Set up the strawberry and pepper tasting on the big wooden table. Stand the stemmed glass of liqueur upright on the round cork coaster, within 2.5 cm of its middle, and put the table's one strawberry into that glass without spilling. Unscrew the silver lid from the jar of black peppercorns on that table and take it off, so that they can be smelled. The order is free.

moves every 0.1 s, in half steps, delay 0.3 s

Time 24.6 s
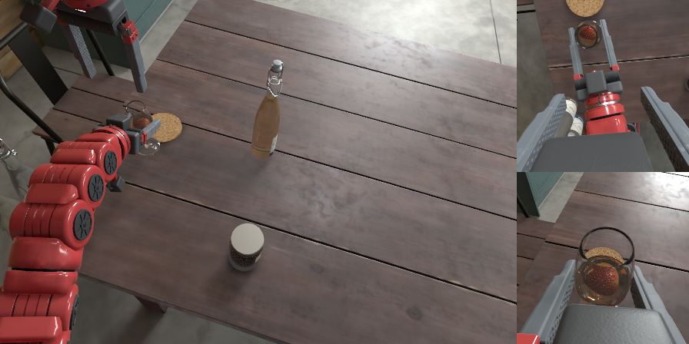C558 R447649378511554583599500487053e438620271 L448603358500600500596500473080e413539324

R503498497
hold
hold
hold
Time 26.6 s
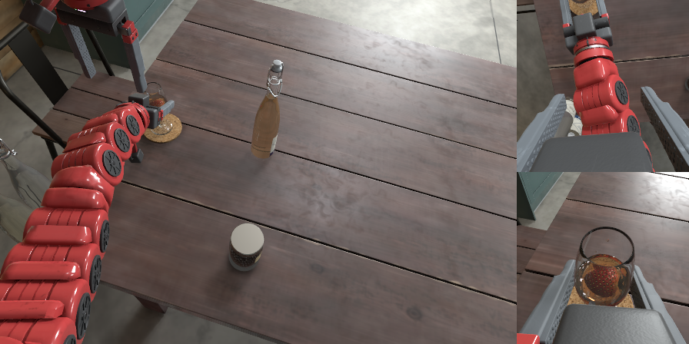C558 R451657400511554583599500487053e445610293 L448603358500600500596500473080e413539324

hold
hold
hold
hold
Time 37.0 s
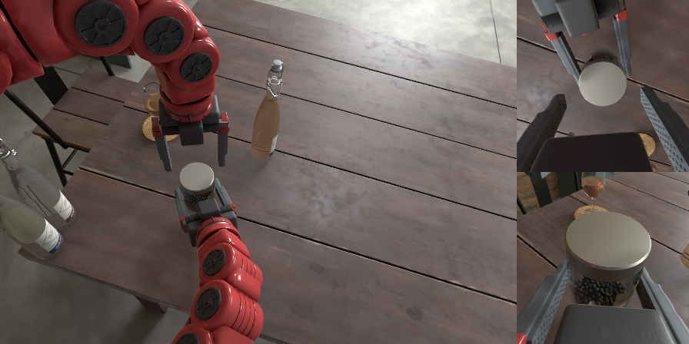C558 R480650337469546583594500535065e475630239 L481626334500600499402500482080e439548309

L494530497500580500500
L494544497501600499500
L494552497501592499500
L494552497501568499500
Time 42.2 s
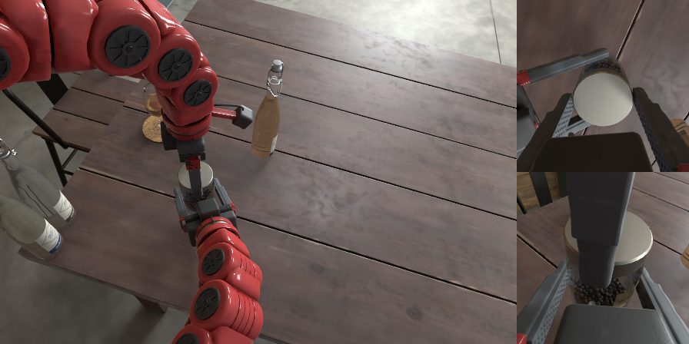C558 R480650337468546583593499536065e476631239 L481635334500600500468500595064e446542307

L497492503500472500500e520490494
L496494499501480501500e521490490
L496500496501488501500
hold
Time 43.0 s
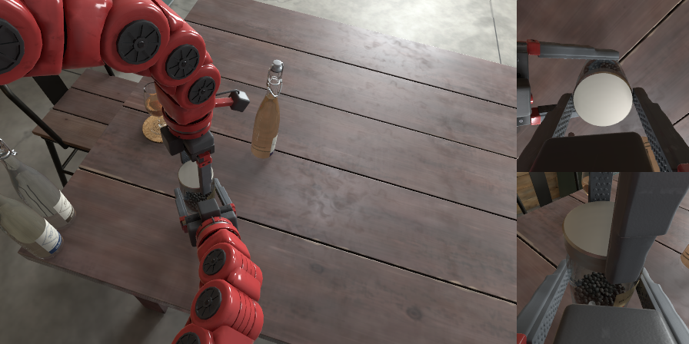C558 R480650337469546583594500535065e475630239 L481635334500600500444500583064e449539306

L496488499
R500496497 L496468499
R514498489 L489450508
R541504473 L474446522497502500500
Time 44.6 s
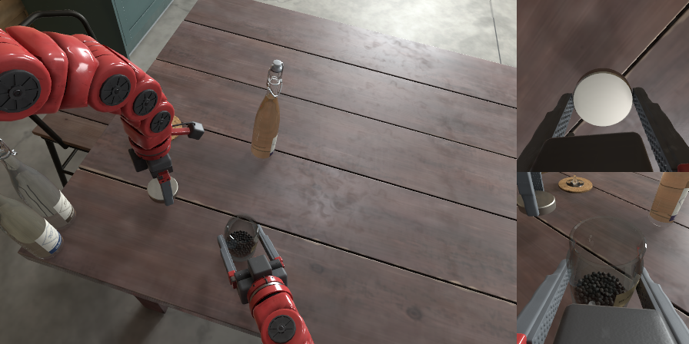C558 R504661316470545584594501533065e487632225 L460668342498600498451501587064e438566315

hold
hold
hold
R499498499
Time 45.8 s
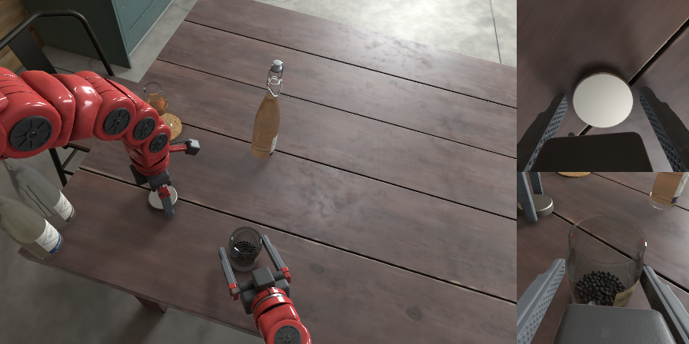C558 R505667314470545584594500533080e487634224 L459677343500600500452500587080e436575314

R519464442 L499456499
R530450414 L499436499
R537436396 L499416501
R543428387 L500400500
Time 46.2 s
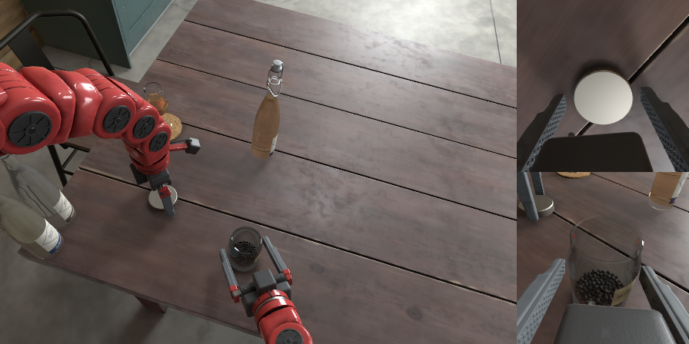C558 R507665311471545584594500533080e488633222 L459674343500600500452500588080e436571314

R542430394 L497402500
R537440413 L496412499
R526456441e529480458 L497434500
R514472466 L496462499499500501500
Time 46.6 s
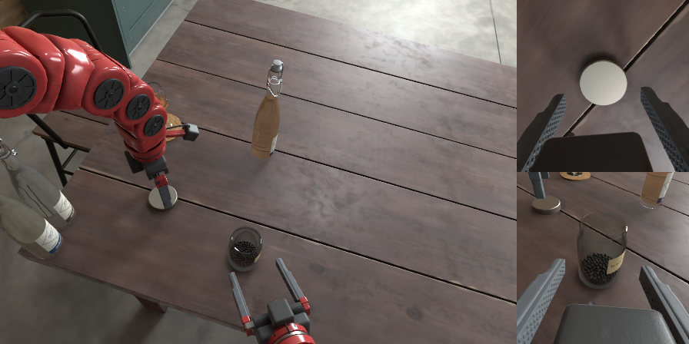C558 R513655295471546584595500532080e491629211 L459661343500600500452500588080e437556316

hold
L499490501
hold
hold
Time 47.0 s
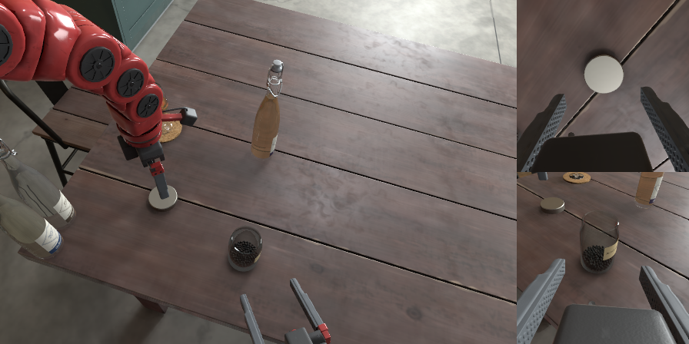C558 R516650288471546584594500533080e494627206 L459653343500600500452500588080e437548316

hold
hold
hold
R499496499
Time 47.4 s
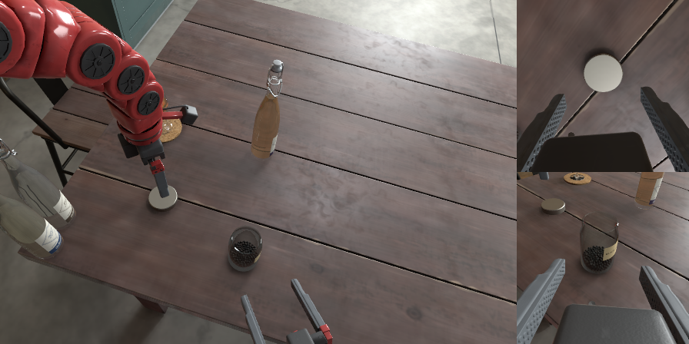C558 R517650287470545584594500533080e494627205 L459653343500600500452500588080e437548316

hold
hold
hold
hold
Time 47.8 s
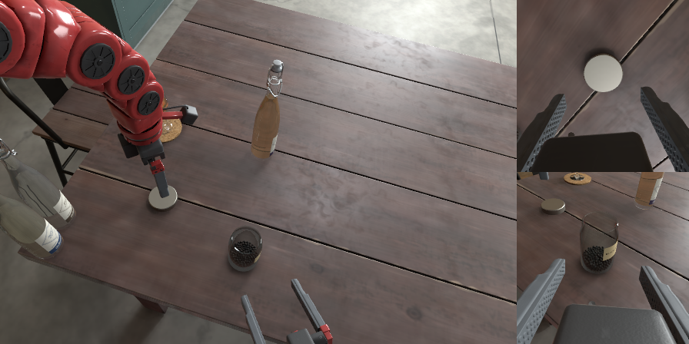C558 R517650287470545584594500533080e495627205 L459653343500600500452500588080e437548316

hold
hold
hold
hold
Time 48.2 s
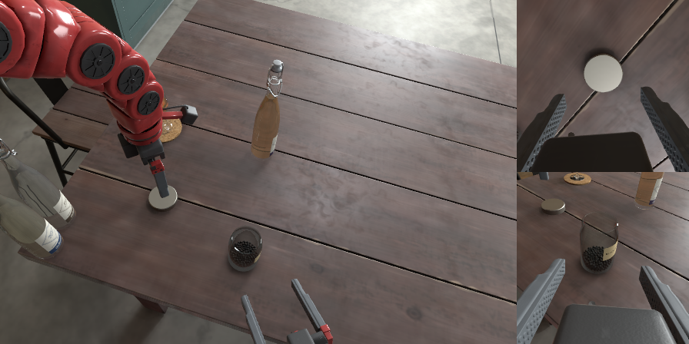C558 R517650287470545584594500533080e495627205 L459653343500600500452500588080e437548316

done
